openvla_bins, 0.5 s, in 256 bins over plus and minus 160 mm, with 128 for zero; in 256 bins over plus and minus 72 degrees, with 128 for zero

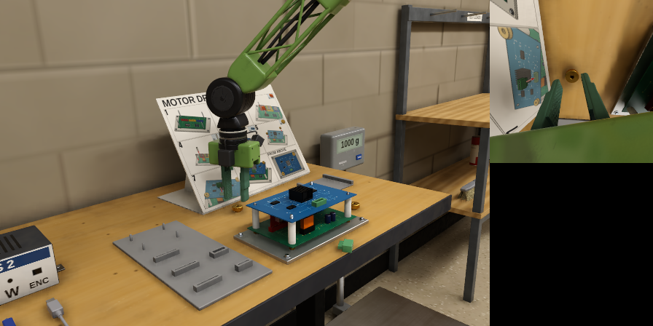R -19 86 947, 4 96 26, 87 9 -48, 34. Base. Camera 1157, -5 -96 -26

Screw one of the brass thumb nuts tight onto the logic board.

129 147 132 128 128 128 84 128 128 128
